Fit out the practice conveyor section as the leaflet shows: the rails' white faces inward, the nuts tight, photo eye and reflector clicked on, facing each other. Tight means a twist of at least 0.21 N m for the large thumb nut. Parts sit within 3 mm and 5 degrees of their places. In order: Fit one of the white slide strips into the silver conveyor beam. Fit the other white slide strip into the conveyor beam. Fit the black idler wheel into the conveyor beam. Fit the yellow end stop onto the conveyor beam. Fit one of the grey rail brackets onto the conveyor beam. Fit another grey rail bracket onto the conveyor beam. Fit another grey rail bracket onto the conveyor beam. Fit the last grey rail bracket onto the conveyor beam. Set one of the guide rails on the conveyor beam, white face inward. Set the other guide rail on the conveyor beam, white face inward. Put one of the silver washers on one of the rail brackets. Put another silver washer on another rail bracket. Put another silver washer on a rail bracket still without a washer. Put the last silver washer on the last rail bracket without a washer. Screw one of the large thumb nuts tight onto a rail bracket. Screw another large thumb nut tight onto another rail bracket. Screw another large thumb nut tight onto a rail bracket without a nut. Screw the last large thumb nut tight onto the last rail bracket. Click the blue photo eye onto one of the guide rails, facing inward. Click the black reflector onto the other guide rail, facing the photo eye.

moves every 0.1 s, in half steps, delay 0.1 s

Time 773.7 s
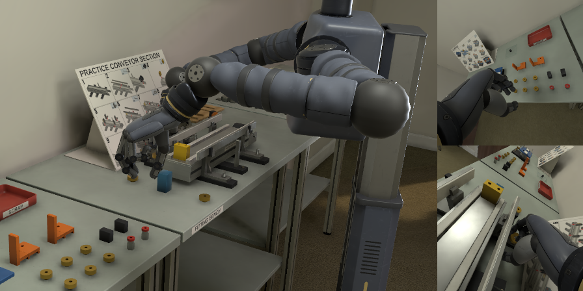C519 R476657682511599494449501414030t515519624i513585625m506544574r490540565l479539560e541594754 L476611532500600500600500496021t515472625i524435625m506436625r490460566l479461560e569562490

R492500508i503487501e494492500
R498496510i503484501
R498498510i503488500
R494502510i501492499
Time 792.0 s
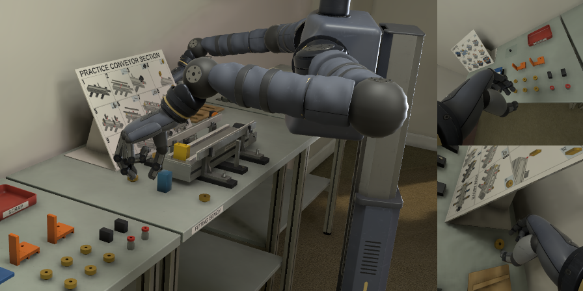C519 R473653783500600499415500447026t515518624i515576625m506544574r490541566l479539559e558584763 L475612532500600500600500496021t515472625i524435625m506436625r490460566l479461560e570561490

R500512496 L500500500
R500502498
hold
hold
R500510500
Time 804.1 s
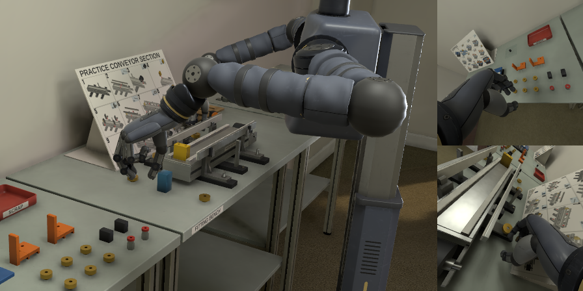C519 R499656737510599494446501416020t515519624i516565624m507543574r490540566l478539560e576577766 L475612532500600500600500496021t515472625i524435625m506436625r490460566l479461560e569561490

R514502498i500506501
R514502494i500507501
R512502490i500507501 L500500498
R512502488i500508501
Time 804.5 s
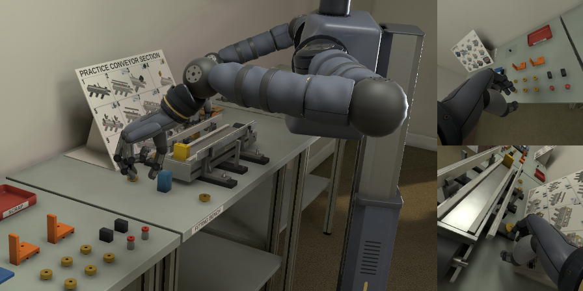C519 R501656738510599494446501416021t515519624i516568624m507543574r490541566l478539560e578575766 L475612532500600500600500496021t515472625i524435625m506436625r490460566l479461560e569561490

R512502488i500510502
R510502486i499511502
R504502484i499512501
R500504482i499512501
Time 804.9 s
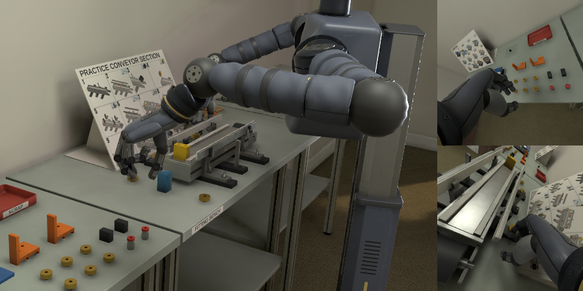C519 R503656737510599494446501416022t515519624i516569625m507543574r490540566l478539560e579574766 L475612532500600500600500496021t515472625i524435625m506436625r490460566l479461560e569561490

R498504482i499514501
R498504482i498516501
R494504484i498517501
R488502486i497518501
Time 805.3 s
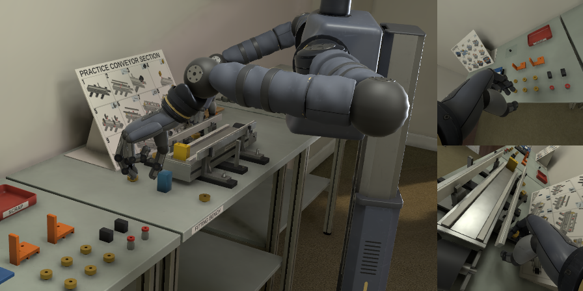C519 R504656734510599494447501415022t515519624i517568625m507543574r490540566l478539560e579574766 L475612532500600500600500496021t515472625i524435625m506436625r490460566l479461560e569561490

R484502488i497518500
R482502492i497513500
R484500494i497505499
R490500496i498499500 L498500502
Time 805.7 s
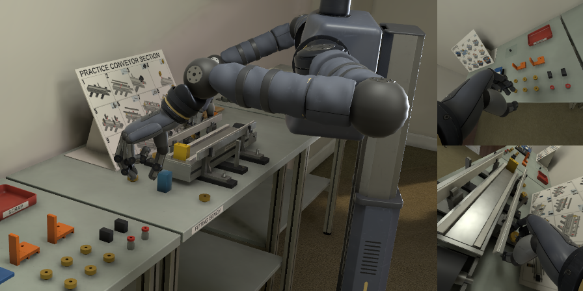C519 R503657731511599494447501415031t515519624i515586626m507543574r490540566l478539560e578575766 L475612531500600500600500496021t515472625i524435625m506436625r490460566l479461560e570561490

R492500500i501491500
R490500502i502489500
R490500502i502490500
R488500504i501491499
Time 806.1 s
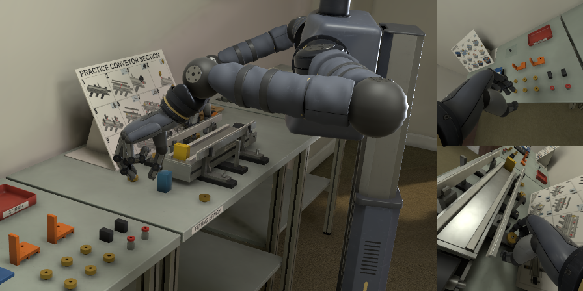C519 R500657730510599494447501415029t515519624i514582626m507543574r490541566l478539560e576577766 L475612532500600500600500496021t515472625i524435625m506436625r490460566l479461560e569561490

R490500508i500491499
R492500512i500491499
R494500514i500490499
R494500516i500489499
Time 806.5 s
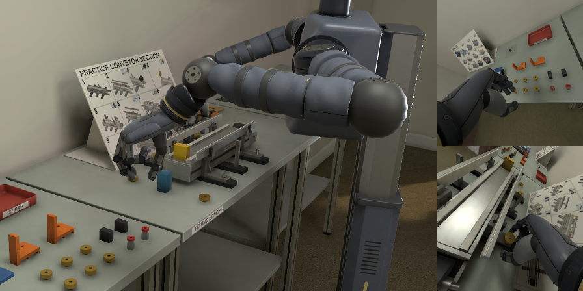C519 R498657731511599494447500415027t515519624i515579626m507543574r490541566l478539560e575578766 L475612531500600500600500496021t515472625i524435625m506436625r490460566l479461560e569561490

R496500516i500488499
R500500516i500487498 L502498502
R504500516i501487498
R508500516i502487498
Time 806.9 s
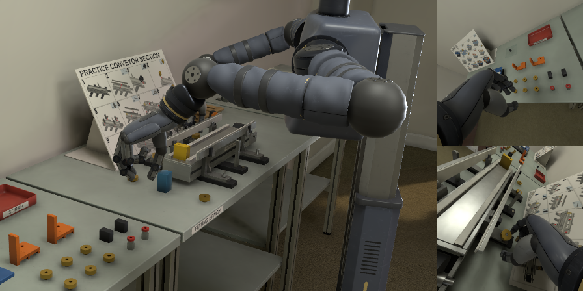C519 R496656733510599494447500415026t515519624i513578626m507543574r490540566l478539560e574579766 L475612532500600500600500496021t515472625i524435625m506436625r490460566l479461560e569561490

R512502514
R512502512i502488498
R514500508i502489499
R514500504i502496500
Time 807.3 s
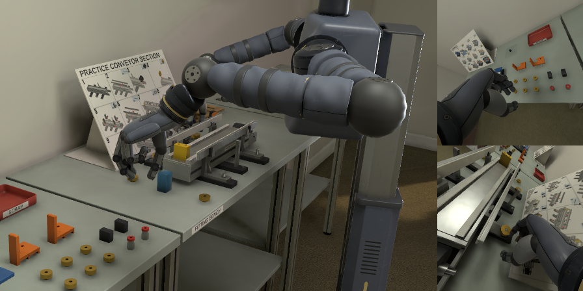C519 R497657736510599494446501416023t515519624i514571625m507543574r490540566l478539560e575578766 L475612532500600500600500496021t515472625i524435625m506436625r490460566l479461560e569561490

R514500502i501499500 L502500498
R514502500i501502501
R516502500i500504501
R516502498i500505501
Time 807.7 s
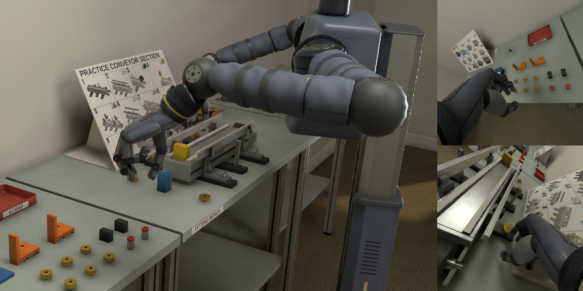C519 R499656738510599494446501416021t515519624i516566624m507543574r490540566l478539560e576577766 L475612532500600500600500496021t515472625i524435625m506436625r490460566l479461560e569561490

R514502494i500506501
R512502490i500507501
R512502488i500508501
R514502486i500509501
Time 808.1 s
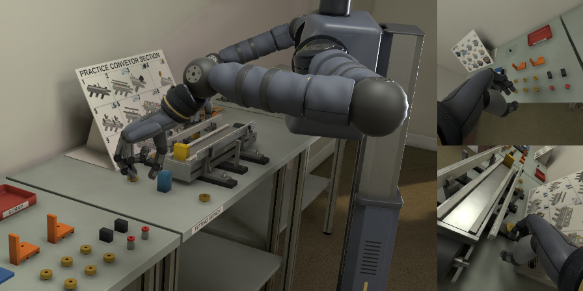C519 R502656737510599494446501416021t515519624i515568625m507543574r490540566l478539560e578575766 L475612532500600500600500496021t515472625i524435625m506436625r490460566l479461560e570561490

R510502486i500511501
R504502484i500512501
R502502482i500513501
R500502482i499514501
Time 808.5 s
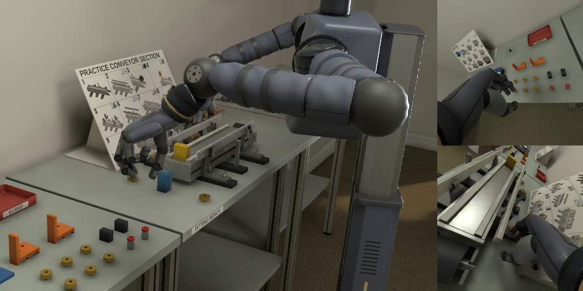C519 R504656736510599494446501416021t515519624i516568625m507543574r490540566l478539560e579574766 L475612532500600500600500496021t515472625i524435625m506436625r490460566l479461560e570561490

R498502484i499516501
R492502484i498516501
R488502486i498517501
R484500490
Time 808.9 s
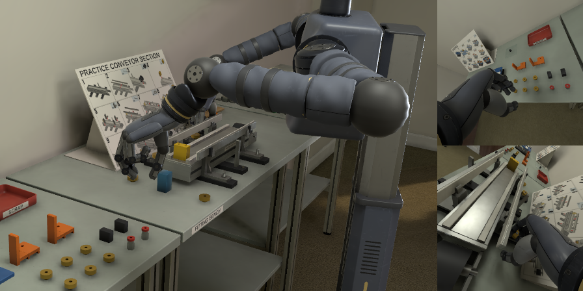C519 R505657733511599494447501415023t515519624i517572625m507543574r490540566l478539560e579574766 L475612532500600500600500496021t515472625i524435625m506436625r490460566l479461560e570561490

R484500492
R486500494i497502499
R488500496i497498499 L498500502
R492500498i499492500
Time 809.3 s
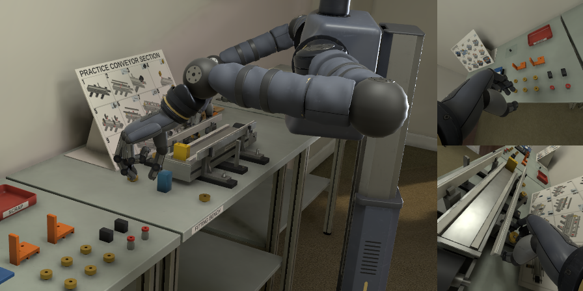C519 R502657731510599494447501415030t515519624i515586626m507543574r490541566l478539560e577576766 L475612531500600500600500496021t515472625i524435625m506436625r490460566l479461560e570561490

R492500502i501491500
R490500502i502490500
R488500504i501490499
R488500508i500491499
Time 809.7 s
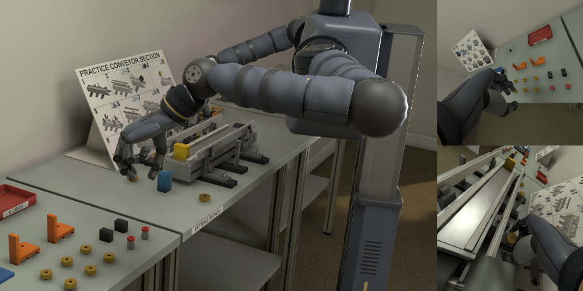C519 R500657730510599494447501415028t515519624i515580626m507543574r490540566l478539560e576577766 L475612532500600500600500496021t515472625i524435625m506436625r490460566l479461560e569561490

R490500512i500491499
R494500516i500491499
R496500516i500490499
R496500516i500488499 L502498502
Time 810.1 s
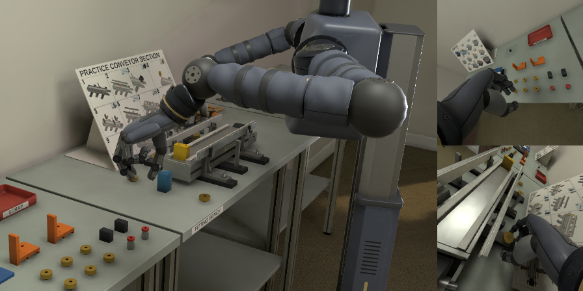C519 R498657731510599494447500415027t515519624i515579626m507543574r490540566l478539560e575579766 L475612532500600500600500496021t515472625i524435625m506436625r490460566l479461560e569561490

R500500516i501487499
R504502516
R508502516i502488498
R512500514i502487498
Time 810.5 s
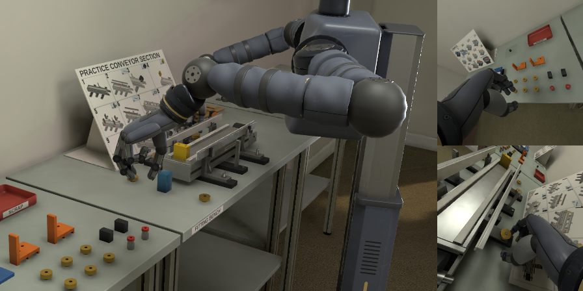C519 R496657734510599494447500415026t515519624i514577626m507543574r490541566l478539560e574579766 L475612532500600500600500496021t515472625i524435625m506436625r490460566l479461560e569561490

R512500512i503488498
R514502508
R516502504
R516500500i501498500 L502500498
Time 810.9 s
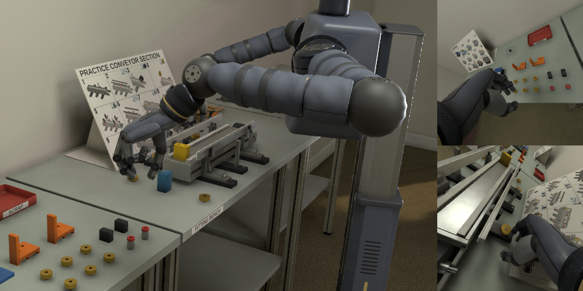C519 R497657737510599494446500416021t515519624i515567624m507543574r490540566l478539560e575578766 L475612532500600500600500496021t515472625i524435625m506436625r490460566l479461560e569561490

R514500500i501502501
R514502500i500505501 L502500498
R514502498i500506501
R514502494i500507501
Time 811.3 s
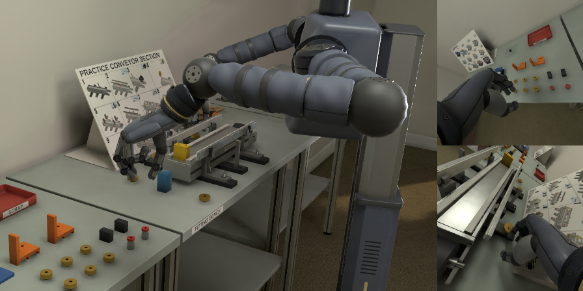C519 R500657738510599494446501416020t515519624i516566624m507543574r490541566l478539560e577576766 L475612532500600500600500496021t515472625i524435625m506436625r490460566l479461560e569561490

R514502490i500508501
R514502488i500509502
R512502488i500510502
R508502486i499511502
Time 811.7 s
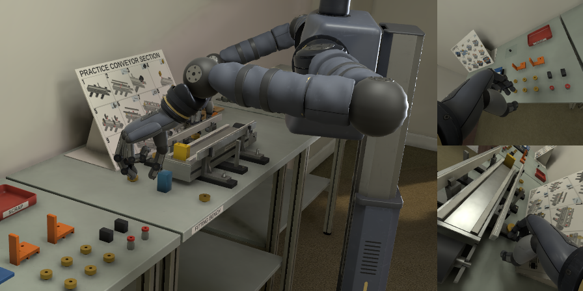C519 R502657737510599494446501416021t515519624i516568624m507543574r490541566l478539560e578575766 L475612532500600500600500496021t515472625i524435625m506436625r490460566l479461560e570561490

R504504484i499512501
R502504482i499513501
R500504482i499515501
R498504482i498516501
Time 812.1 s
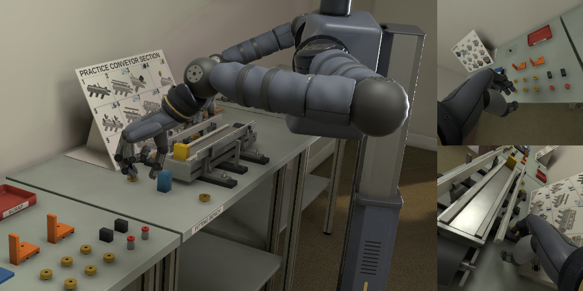C519 R504657735510599494446501416021t515519624i516568625m507543574r490540566l478539560e579574766 L475612532500600500600500496021t515472625i524435625m506436625r490460566l479461560e570561490

R494504482i498517501
R488502484i498519500
R484502488i497519500
R482500492i497515499
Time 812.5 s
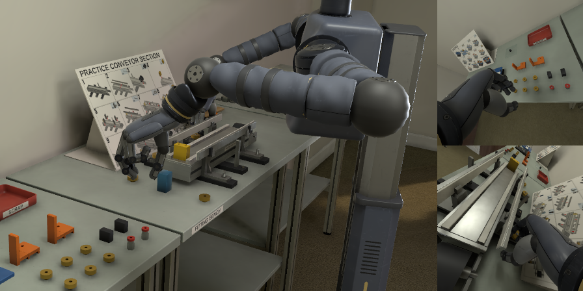C519 R504657732511599494447501415024t515519624i517573626m507543574r490540566l478539560e579575766 L476612532500600500600500496021t515472625i524435625m506436625r490460566l479461560e570561490

R484500494i497507499
R490500496i498500500 L498500502
R494500500i500490501
R492500502i501488500
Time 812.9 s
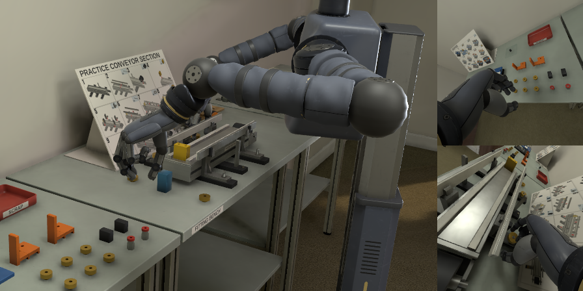C519 R501657731510599494447501415032t515519624i513588625m507543574r490540566l478539560e577576766 L475612532500600500600500496021t515472625i524435625m506436625r490460566l479461560e570561490

R488500500i501489500 L500500500
R488500502i501490499
R488500508i501491499
R492500512i501491499
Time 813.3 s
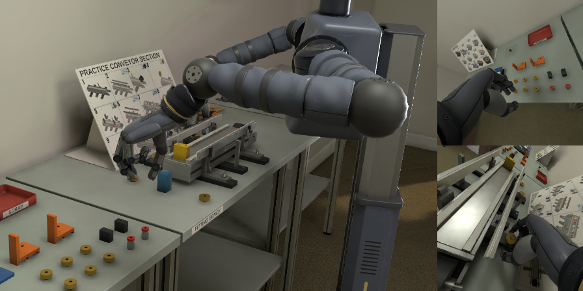C519 R499657730511599494447501415027t515519624i515579626m507543574r490540566l478539560e575578766 L475612532500600500600500496021t515472625i524435625m506436625r490460566l479461560e569561490

R494500516
R494500516i500490499
R496500516i500488499
R500500516i501487499
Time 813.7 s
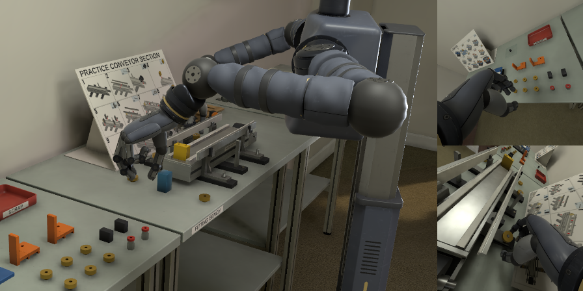C519 R497657732510599494447500415027t515519624i515579625m507543574r490540566l478539560e574579766 L475612532500600500600500496021t515472625i524435625m506436625r490460566l479461560e569561490

R506502516
R508502514i502488499
R512502514i502487499
R512502512
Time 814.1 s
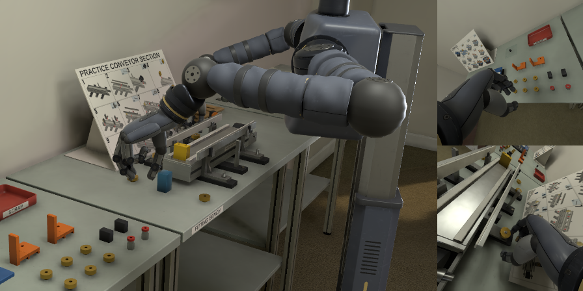C519 R496657734510599494446500416026t515519624i514577626m507543574r490540566l478539560e574579766 L475612532500600500600500496021t515472625i524435625m506436625r490460566l479461560e569561490

R514502508i503489498
R516500504i502496499
R516500502i502499499 L502500498
R514500500i501502500
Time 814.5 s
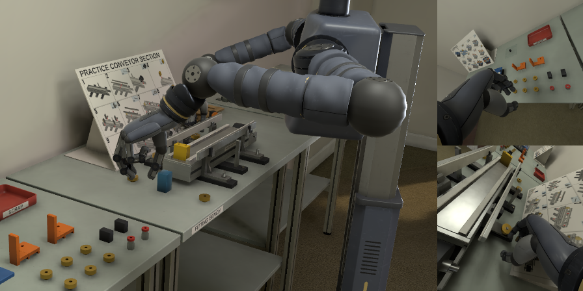C519 R498657737510599494446501416021t515519624i515566624m507543574r490540566l478539560e576578766 L475612532500600500600500496021t515472625i524435625m506436625r490460566l479461560e569561490

R514502500i500504501
R514502498i500506501
R514502494i500506501
R514502490i500507501
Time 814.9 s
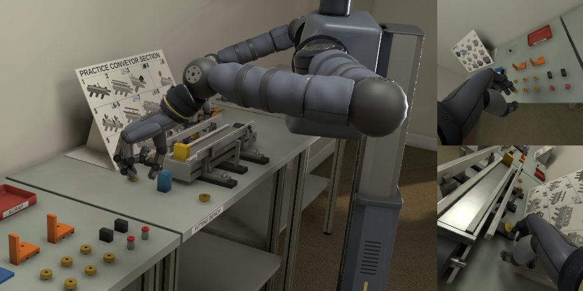C519 R500657738510599494446501416021t515519624i516568624m507543574r490540566l478539560e577576766 L475612532500600500600500496021t515472625i524435625m506436625r490460566l479461560e569561490

R514502488i500508501
R514502486i500510501
R510502484i500511501
R506504482i499512502 L500500498
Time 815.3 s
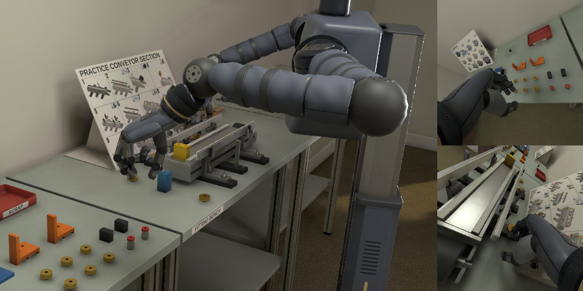C519 R502657737510599494446501416022t515519624i516568624m507543574r490540566l478539560e579575766 L475612532500600500600500496021t515472625i524435625m506436625r490460566l479461560e569561490

R504504482i499513502
R502504480i499515502
R500504480i499517501
R496504480i499519501
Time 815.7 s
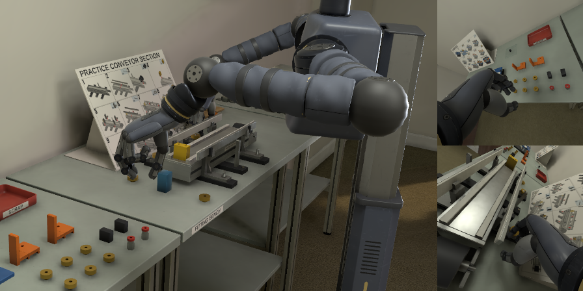C519 R504657735510599494446501416021t515519624i516567625m507543574r490541566l478539560e579574766 L475612532500600500600500496021t515472625i524435625m506436625r490460566l479461560e569561490

R492504480i499521501
R488504480i499523501
R486502480i498525501
R498500498500500500500i497528501
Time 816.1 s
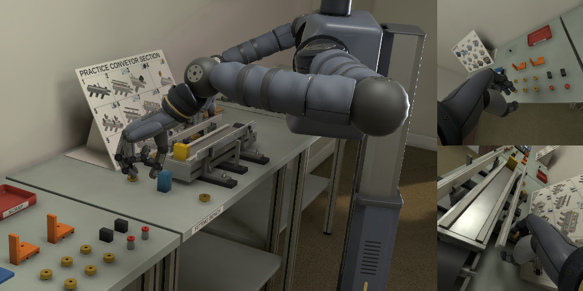C519 R504657733510599494446501416020t515519624i517565624m507543574r490540566l478539560e579575766 L475611532500600500600500496021t515472625i524435625m506436625r490460566l479461560e569561490

R500502500i497530501
Ri497528500
Ri497526499
Ri497527499
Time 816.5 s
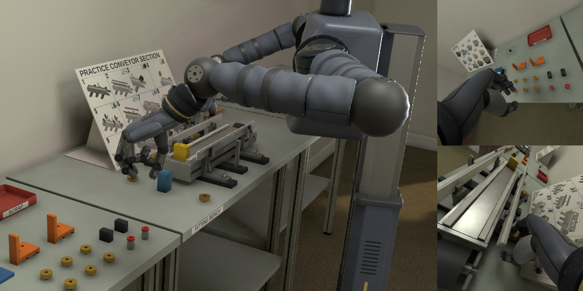C519 R505657734510599495447501415023t515519624i516571625m507543574r490540566l478539560e579574766 L476612532500600500600500496021t515472625i524435625m506436625r490460566l479461560e569561490

Ri496527499
R494504492i496527499
R504506500i496528499
R510504506498500500500
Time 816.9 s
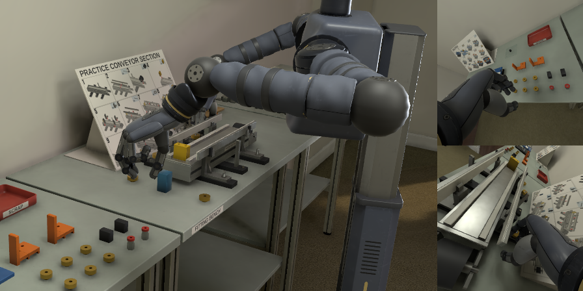C519 R505657735510599495447501415024t515519624i515573625m507543574r490541566l478539560e580574766 L476611532500600500600500496021t515472625i524435625m506436625r490460566l479461560e569561490

R506496504
R498488498i498517497
R494480494i498512498
R490480496i498506498 L498502498
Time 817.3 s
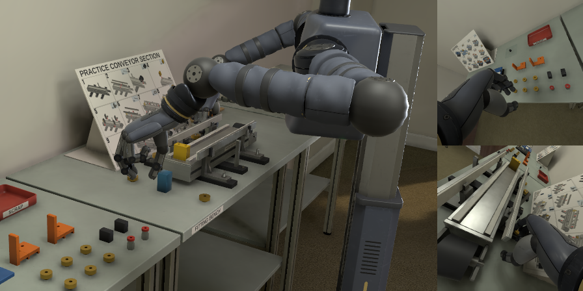C519 R508657736511599494447501415032t515519624i514588626m507543574r490540566l478539560e581572766 L475612532500600500600500496021t515472625i524435625m506436625r490460566l479461560e570561490

R494488500i498497500
Ri500488501 L498500502
Ri502483501
Ri503485500
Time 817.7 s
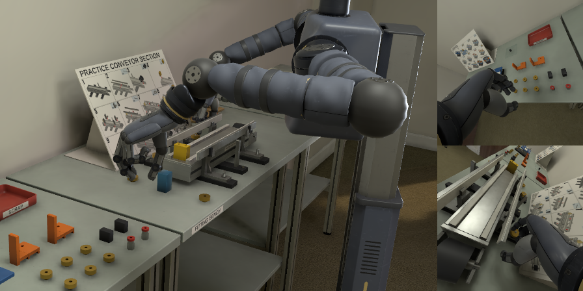C519 R506654735510599494447500415033t515519624i512590625m507543574r490540566l478539560e581571766 L475612532500600500600500496021t515472625i524435625m506436625r490460566l479461560e569561490

Ri502491500
Ri501496500
hold
R488500490502500502500
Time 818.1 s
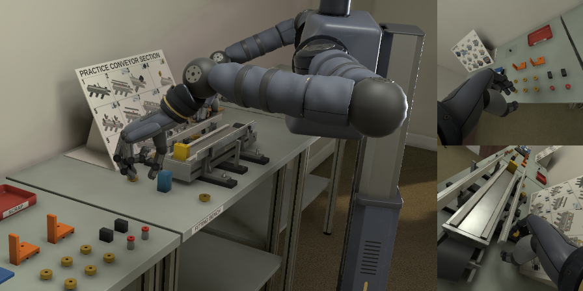C519 R507654736510599494447500415025t515519624i515575626m507543574r490541566l478539560e582571766 L475612532500600500600500496021t515472625i524435625m506436625r490460566l479461560e569561490

R471500475506500508500
R459500465508500512500
R457500461508500514500 L502500498
R467506471506500510500
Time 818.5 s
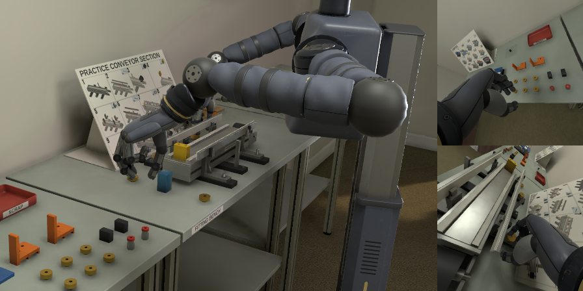C519 R501654731505600497447501415025t515519624i515575626m507543574r490540566l478539560e579573766 L475612532500600500600500496021t515472625i524435625m506436625r490460566l479461560e569561490

R484514488504500506500
R498518498 L500500500
R502514502
hold
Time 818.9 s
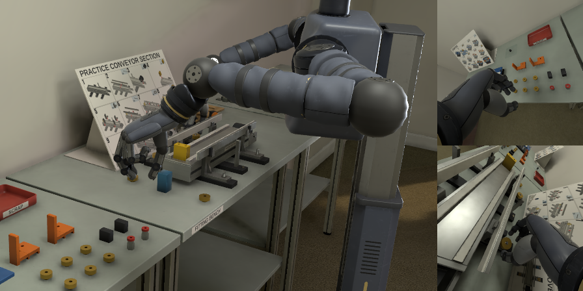C519 R497656728500600500447500415025t515519624i515575626m507543574r490540566l478539560e577577766 L475612532500600500600500496021t515472625i524435625m506436625r490460566l479461560e570561490

R500502500
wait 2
Ri500499500
Rt500504500i500495500
Ri500495500
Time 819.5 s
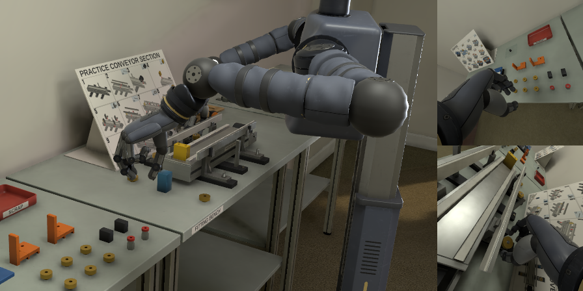C519 R497657728500600500447500415025t515519624i515574626m507543574r490540566l478539560e577577766 L475612532500600500600500496021t515472625i524435625m506436625r490460566l479461560e570561490

Rt500504500i500495500
Rt500504500i500494500
Ri500494500
Rt500503500i500494500
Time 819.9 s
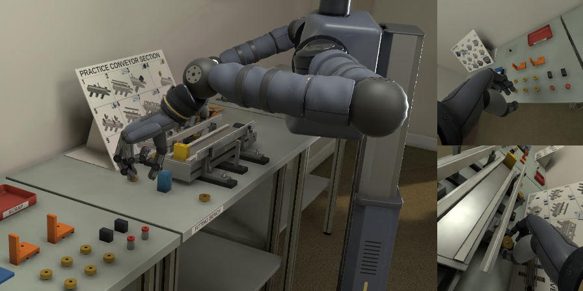C519 R497657728500600500447500415017t515523624i515568626m507543574r490540566l478539560e577577766 L475612532500600500600500496021t515472625i524435625m506436625r490460566l479461560e570561490

Rt500504500i500499499
hold
Ri501493498l500500499
R500500500t501509498i502486497m500500497r500500497l501501498
Rt502515496i503480495l501500497
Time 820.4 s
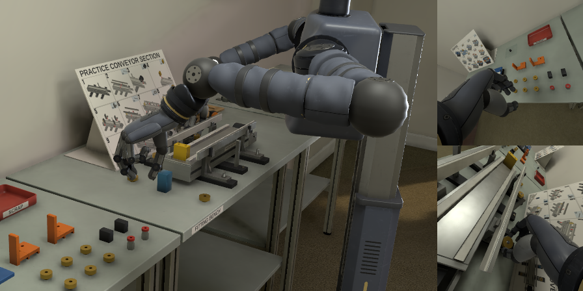C519 R497657728500600500447500415013t515526624i515566625m507543574r490540566l478539560e577577766 L475612532500600500600500496021t515472625i524435625m506436625r490460566l479461560e570561490

Rt502516495i503481494m500500497r500500497l501501497
Rt502517495i503481494m500500497r500500497
Rm500500497r500500497l501500498
Rm500500497r500500497l500500498 L500500502
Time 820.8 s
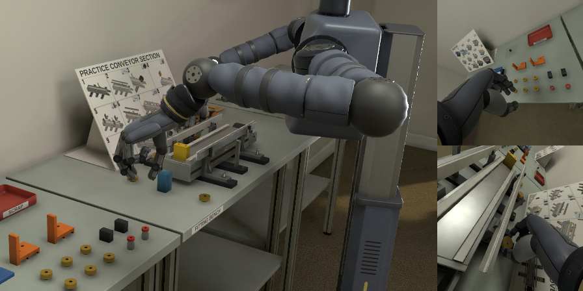C519 R496657728500600500447500415012t515527624i516564626m507543571r490540563l479540556e577577766 L475612532500600500600500496021t515472625i524435625m506436625r490460566l479461560e570561490

Rm500500497r500500497l500500498
hold
Rm500500497r500501497l500501498
hold
